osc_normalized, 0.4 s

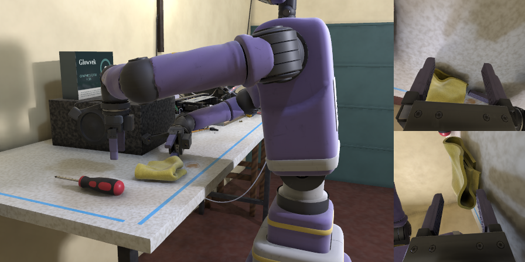R 341 37 38, -20 95 -26, 5 -25 -97, 45. L 439 127 60, 0 0 -100, 38 -93 0, 65. Camera -62 814 298, 38 -90 -22, -92 -39 0

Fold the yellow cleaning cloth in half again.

[0.005, 0.006, -0.012, 0.000, 0.000, 0.000, -0.33, 0.003, -0.001, -0.004, 0.000, 0.000, 0.000, -0.90]
